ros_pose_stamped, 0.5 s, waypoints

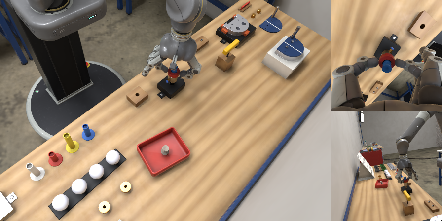R 529 178 89, 0 0 -100, -84 -55 0, 39, tips 0 -32 158, 30 95 176, 0 30 160, -30 95 176. Camera 904 -278 809, -33 40 -86, 66 75 9
pose: {position: {x: 0.5292, y: 0.1777, z: 0.0887}, orientation: {x: 0.879, y: -0.476, z: 0.001, w: 0.000}}
gripper: {position: 0.0390}
thumb: {thumb_x: 0.0000, thumb_y: -0.0324, thumb_z: 0.1580}
index: {index_x: 0.0303, index_y: 0.0949, index_z: 0.1762}
middle: {middle_x: 0.0000, middle_y: 0.0299, middle_z: 0.1603}
ring: {ring_x: -0.0303, ring_y: 0.0948, ring_z: 0.1761}

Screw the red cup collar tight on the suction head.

pose: {position: {x: 0.5291, y: 0.1777, z: 0.0882}, orientation: {x: 1.000, y: 0.018, z: -0.001, w: -0.002}}
gripper: {position: 0.0495}
thumb: {thumb_x: 0.0000, thumb_y: -0.0374, thumb_z: 0.1590}
index: {index_x: 0.0303, index_y: 0.1186, index_z: 0.1613}
middle: {middle_x: 0.0000, middle_y: 0.0349, middle_z: 0.1602}
ring: {ring_x: -0.0303, ring_y: 0.1192, ring_z: 0.1613}
